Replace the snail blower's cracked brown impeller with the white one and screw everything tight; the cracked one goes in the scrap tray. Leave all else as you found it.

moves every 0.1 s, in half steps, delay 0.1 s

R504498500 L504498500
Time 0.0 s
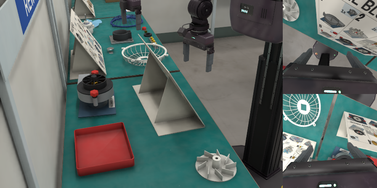C530 R484618606500600500557500418110e544528647 L548632521500600500443500582110e592546464

R504494500 L504496500
R504486500e496488496 L502488500e498490502
R502474500e494476496 L502476498e498478502
R504464500e494466496 L504464498e498466502
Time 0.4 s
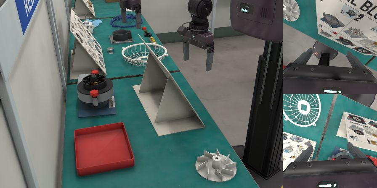C530 R483615606500600500557500418110e544526647 L547629521500600500443500582110e592543464

R504456498e496460496 L504456500e498460502
R504448498e498456496 L504448500e500454502
R504448500e498456496 L504450500e500456502
R504454500e496458496 L502456500e498460502
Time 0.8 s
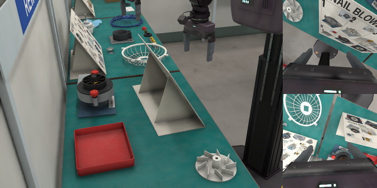C530 R484606606500600500557500418110e544519647 L548620521500600500443500582110e592536464

R504458500e494458496 L502458500e498460502
R504458500e494458496 L502458498e498458502
R504458500e496458496 L504458498e498458502
R504460500e494460496 L504460500e498462502
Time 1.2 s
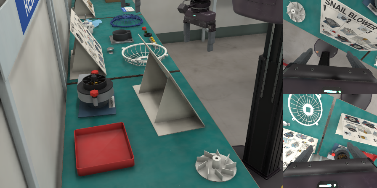C530 R484596606500600500557500418110e544507647 L548609521500600500443500582110e592524464

R504458500e494460496 L504460500e498462502
R504456500e494460496 L504458500e498460502
R504456498e496458496 L502456500e498460502
R504458498e494460496 L502458498e498460502
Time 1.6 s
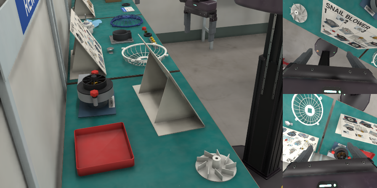C530 R484588606500600500557500418110e544500647 L548602521500600500443500582110e592518464

R504458500e494458496 L504458498e498460502
R504456500e494458496 L504458500e498458502
R504456500e496458496 L504458500e498460504
R504460500e496460496 L504460500e498462502
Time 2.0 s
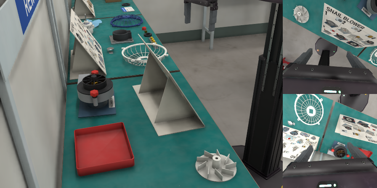C530 R484578606500600500557500418110e544489647 L548591521500600500443500582110e592506464

R504462500e494462496 L504462500e498462502
R504466500e492464498 L504468498e496466502
R504476500e492470498 L504476498e496474502
R504488498 Le496488502
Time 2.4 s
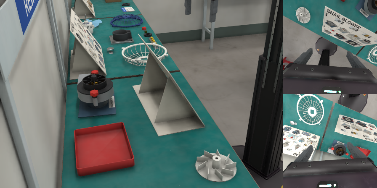C530 R484571606500600500557500418110e544481647 L548584521500600500443500582110e592499464

R504496498
hold
hold
hold
R495530474487500521460 L523498477500484500500e519484485
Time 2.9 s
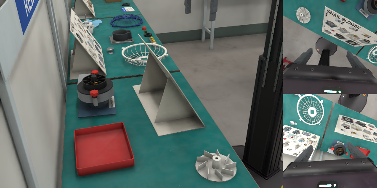C530 R484571606500600500557500418110e544481647 L548584521500600500443500582110e592499464

R487566443472500543460 L545498454500470500500e544466466
R487588415470500544460 L559494437500464502500e564452459
R487592405474500539500 L564494429500466502500e574448460
R493582415481506525500 L554496435500472500500e564460469
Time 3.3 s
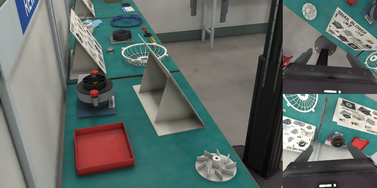C530 R480586593475595483557500418103e544498658 L557584511499600500427500568110e605489456

R494566432485510511460 L539500450502480498500e545482476
R493558446490512505465 L532500464500482498500
R495558452490514505500e486656499 L534500466500482500500
R495572444480534501500e495664482 L547500452500478500500
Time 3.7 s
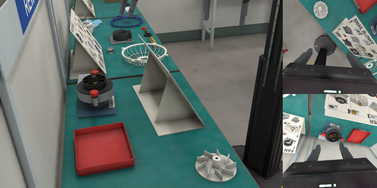C530 R478601578465590476551496414047e538525658 L565584500500600500417500555110e616487450

R496586424466556496500e504668462 L564498433500470500500
R498582426458568492500e520644463 L572498422500466500500
R499562444454572492500 L575498416500464500500
R498532468452570489500 L571498418500464500500
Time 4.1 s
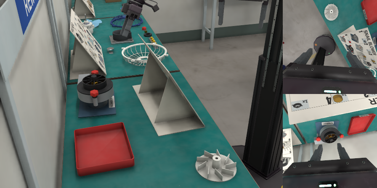C530 R476619563457585470511471405046e541554652 L578584485500600501406499535110e637491440

R499508490451568487500 L566498421498464498500
R498498500449566487500 L560500433498464498500
R498496500447566485500 L551502445498466500500
R498494498449564481500e565570487 L532500466498476500500e544514500
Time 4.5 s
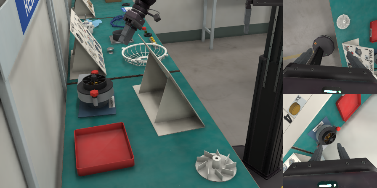C530 R475621561448577464461441429046e550561654 L592584469500600501400499508110e658499436

R500496496451562477500e590606457 L513500487
R500500498451560473500e602620423
R500500500453560471500e602614393
R502498500456560470500e593598369
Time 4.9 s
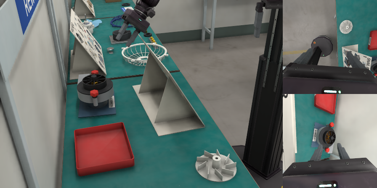C530 R475621560444573461427434481046e572585639 L594584466500600500400500500110e660499437

R504498500456560470500e584576348
R504498498454560469500e575554334
R504500496456558470500e559528331
R502500496471540478500e534508386
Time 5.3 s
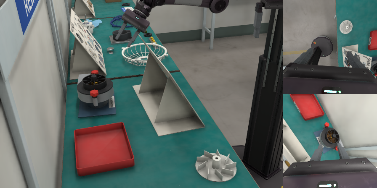C530 R475621560444573461418457538046e588597604 L594584466500600500400500500110e659499437

R502500498488516491500
hold
hold
R500496504
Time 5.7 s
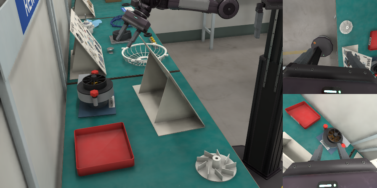C530 R475621560444574462421467551046e590597598 L594585466500600500400500501110e660499437

hold
L502498500
hold
hold
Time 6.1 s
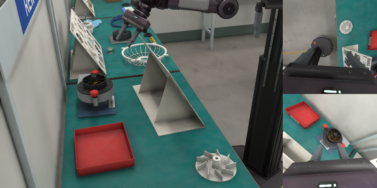C530 R475621560444573462421466551046e590597598 L594584466500600500400500501110e660499437

hold
hold
B503502498
L502498502 B509506494
B516512490
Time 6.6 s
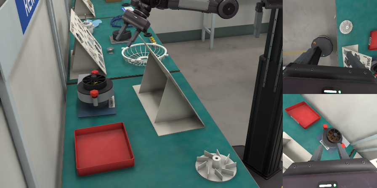C530 R475621560444573462421466552046e589597597 L594584466500600500400500501110e658499435

B524517485
B531521481
B537525477
B542529474
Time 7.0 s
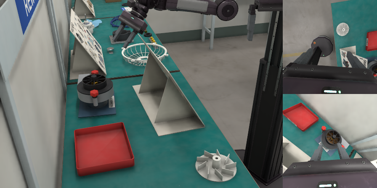C530 R470621555442573465424466555046e585597585 L584584455500600500400500506110e645499419

B546531471
B549533469
B551535467
B552535467
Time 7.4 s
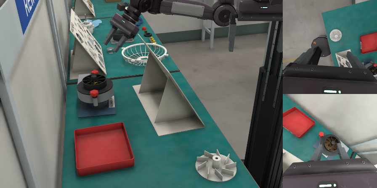C530 R460621546439573470429466562046e578597565 L565584436500600500401500515110e622499394

B552535467
B551534468
B549533469
L503496506500500500500 B546531471
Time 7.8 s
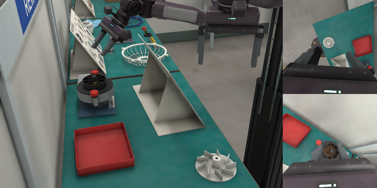C530 R449621537436573476436466569046e568597545 L542584417500600500403500525110e595499371

L503496505 B541528474
B535524478
B529520482
B523516485
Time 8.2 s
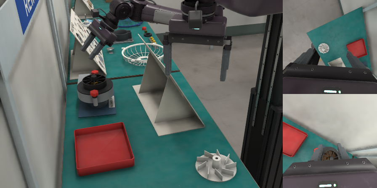C530 R440621532435574481441466573046e560597531 L523584405500600500405500532110e574499356

B516511490
L504498505 B508506495
hold
hold
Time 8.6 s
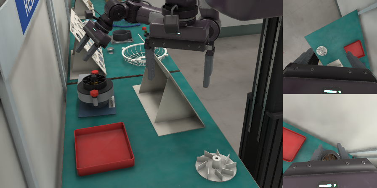C530 R436621530434574483443466575046e558597527 L516584401500600500406500535110e568499352

hold
hold
hold
hold
